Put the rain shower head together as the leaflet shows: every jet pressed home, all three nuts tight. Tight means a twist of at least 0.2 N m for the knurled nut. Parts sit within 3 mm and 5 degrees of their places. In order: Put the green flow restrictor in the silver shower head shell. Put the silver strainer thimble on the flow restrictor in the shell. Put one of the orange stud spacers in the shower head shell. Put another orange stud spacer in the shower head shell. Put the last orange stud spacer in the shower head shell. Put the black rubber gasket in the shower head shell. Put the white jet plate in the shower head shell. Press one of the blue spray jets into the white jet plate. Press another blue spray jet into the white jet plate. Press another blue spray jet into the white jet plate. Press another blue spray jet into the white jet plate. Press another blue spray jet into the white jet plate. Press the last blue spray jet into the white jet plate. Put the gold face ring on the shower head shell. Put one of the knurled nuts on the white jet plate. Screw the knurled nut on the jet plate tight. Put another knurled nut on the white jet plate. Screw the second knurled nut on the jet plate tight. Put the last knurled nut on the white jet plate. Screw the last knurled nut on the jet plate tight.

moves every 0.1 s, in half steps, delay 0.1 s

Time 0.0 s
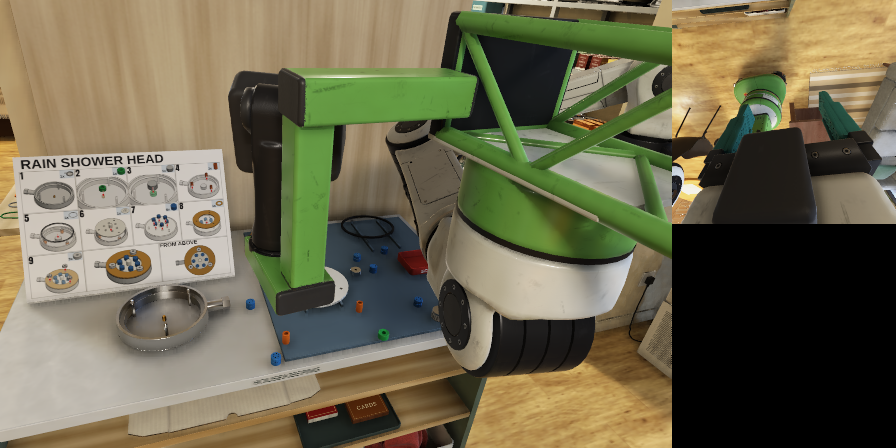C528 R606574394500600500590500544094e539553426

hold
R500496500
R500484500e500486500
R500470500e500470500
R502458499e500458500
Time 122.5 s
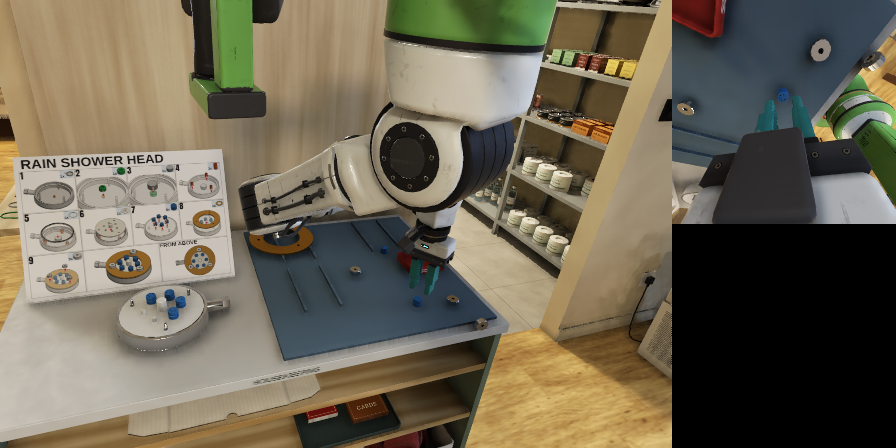C528 R557638447500600500582500443025e479580419

R498548501
R498536501
R499520498
hold
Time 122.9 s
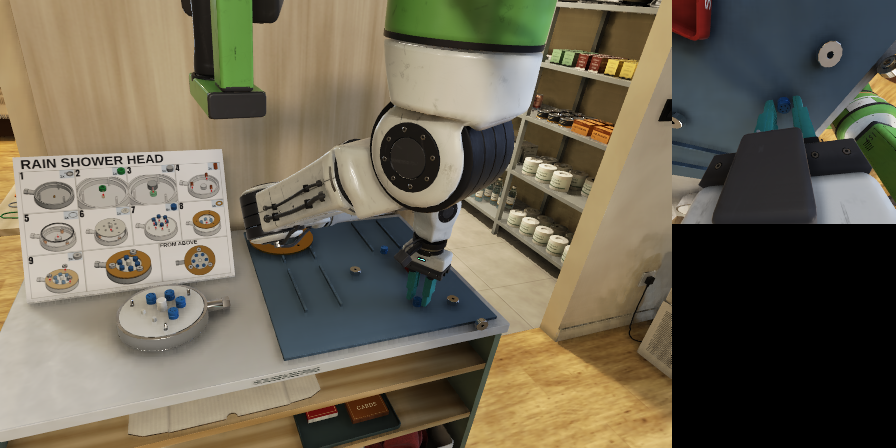C528 R556648447500600499582500442033e479584416

R500500500
hold
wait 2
R502500499501500502475
hold
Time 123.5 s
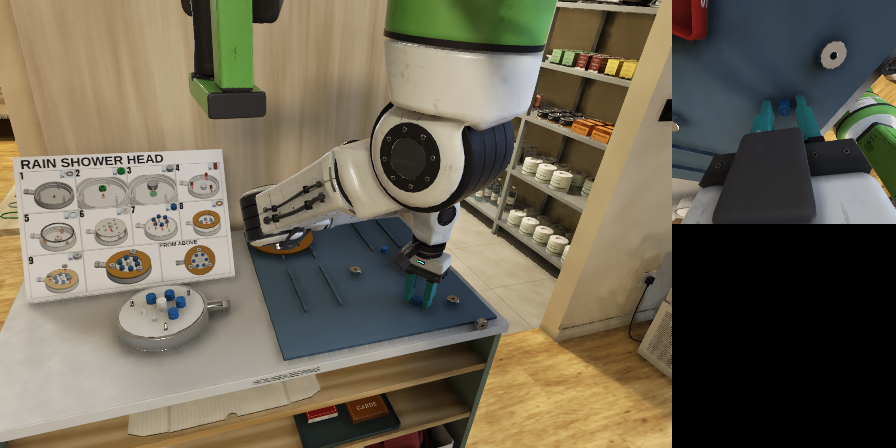C528 R556648447500600500582500442034e480584416

R500498500500500500500
hold
hold
hold
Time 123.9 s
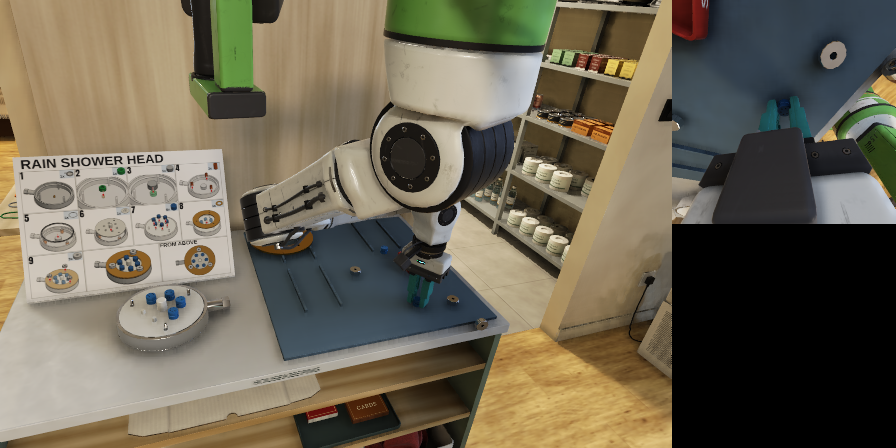C528 R556648447500600500582500442018e479584416

hold
hold
R499484498
R499458498
R482438495e478470506
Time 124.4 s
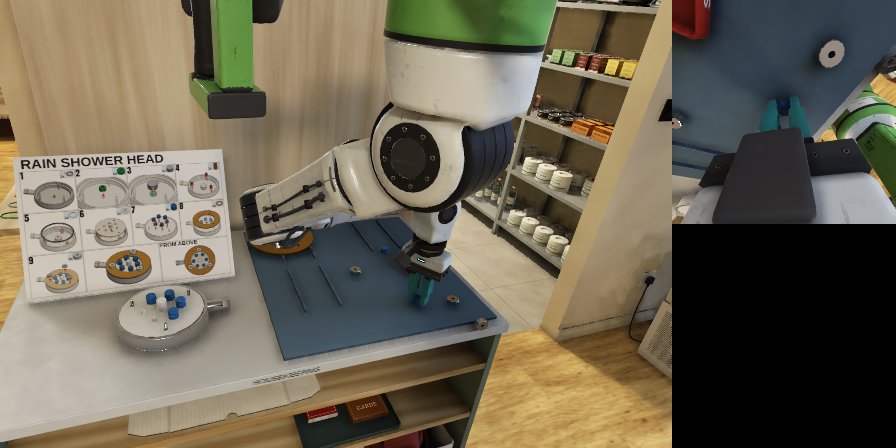C528 R556644447500600500582500442018e479582417

R454434490e454462490
R426444482e434464464
R408464477e423470442
R401482475e423474427
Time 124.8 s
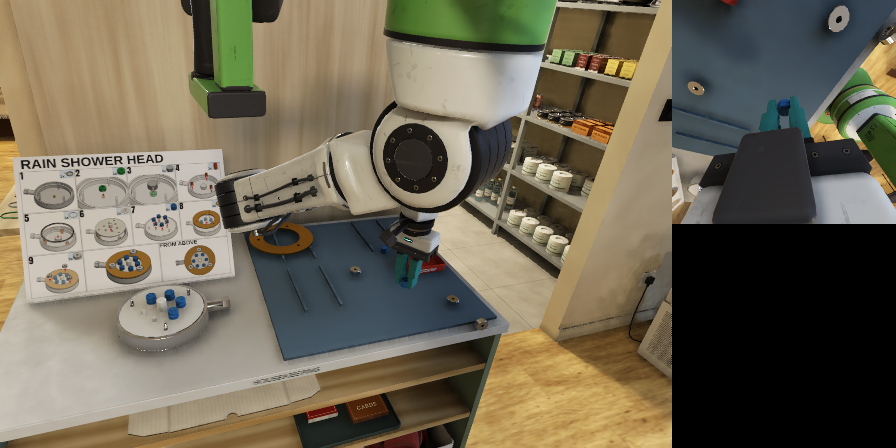C528 R545633444500600500582500442018e470576414

R398494475e426474418
R395498474e432472413
R395498474e438472411
R395498474e447470408
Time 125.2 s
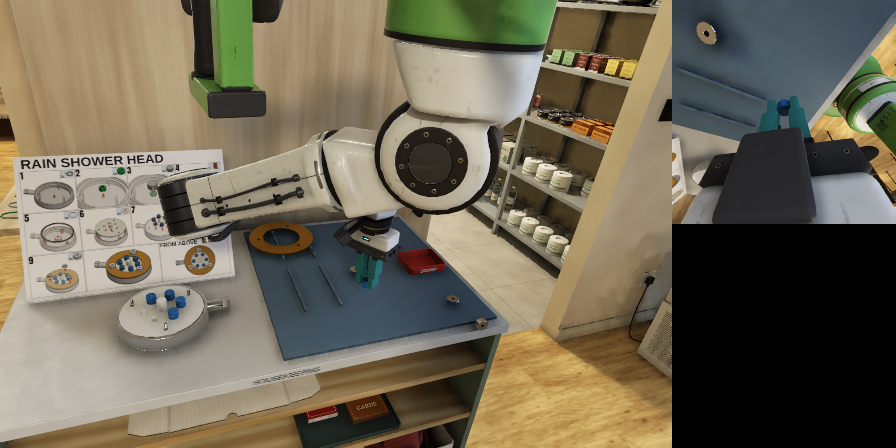C528 R520632438500600500582500442018e452569391

R398500475e454468408
R397500473e460466405
R397500476e467466410
R397500476e475468413
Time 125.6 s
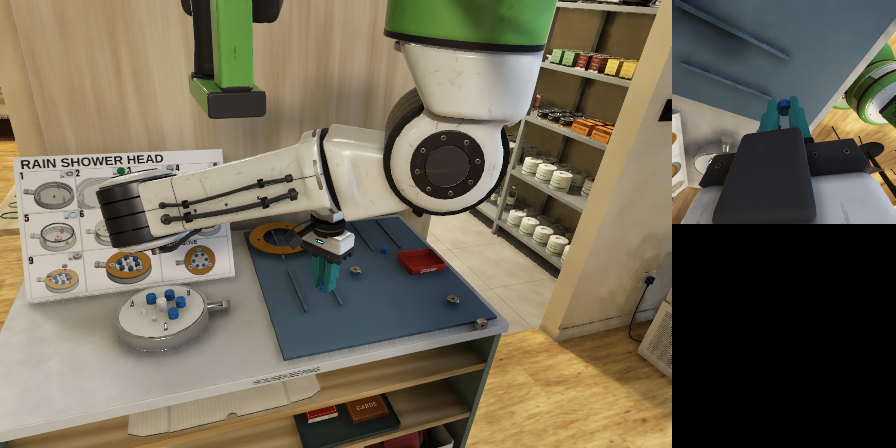C528 R501632433500600500582500442018e445564376

R397500476e480468416
R395498474e487468421
R397498473e492472427
R395500474e495472433
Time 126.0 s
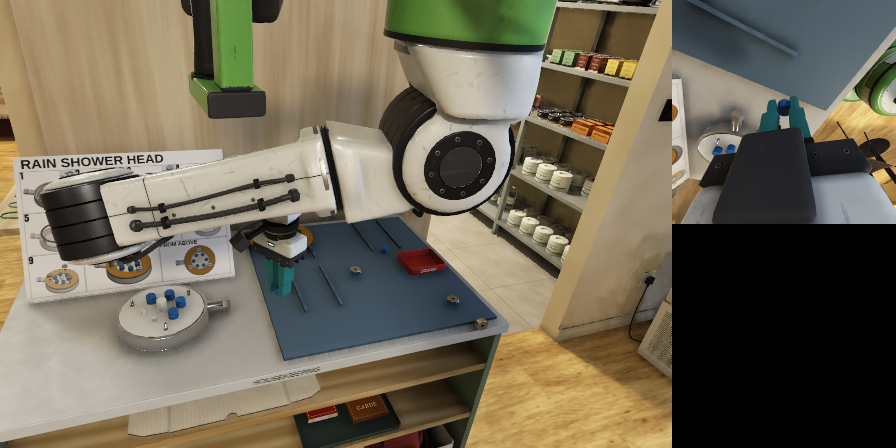C528 R476632427500600500582500442018e440556354

R397500476
R397498476
R398500475
R395500474
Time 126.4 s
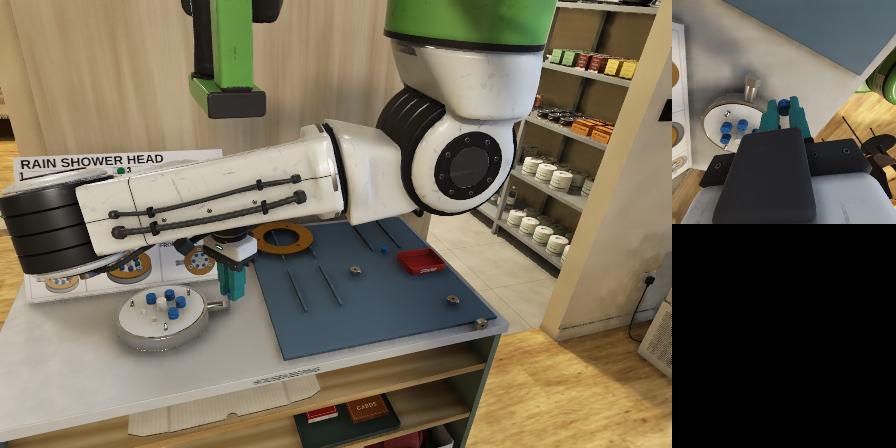C528 R454632421500600500582500442018e440552343

R395500474
R400502476e502488477
R405508476e501492486
R421514479
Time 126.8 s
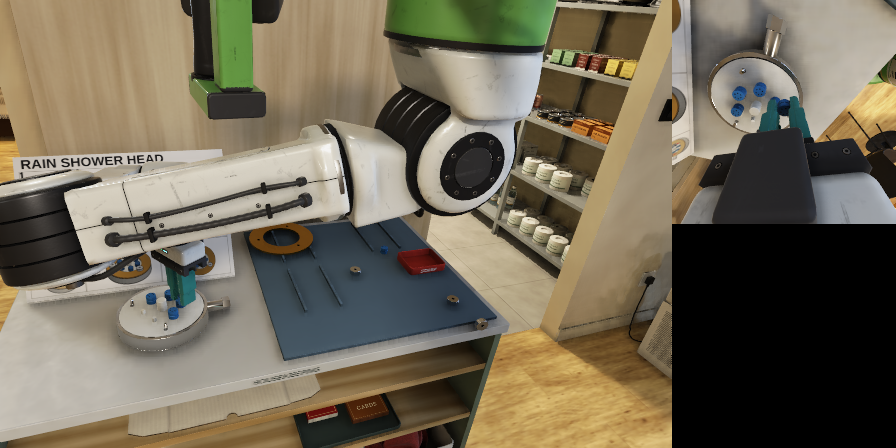C528 R435632417500600500582500442018e441550338

R443518486
R467518492
hold
R499502498
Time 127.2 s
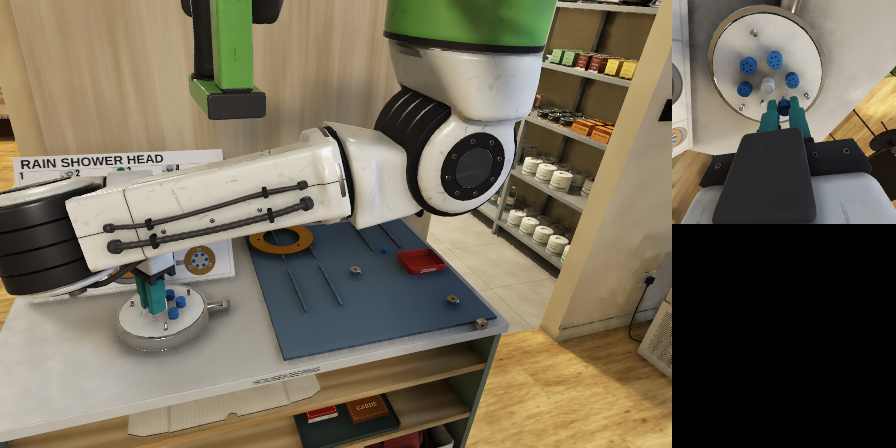C528 R424636414500600500582500442018e441552337

hold
hold
R500508500
R499516498
R499518498
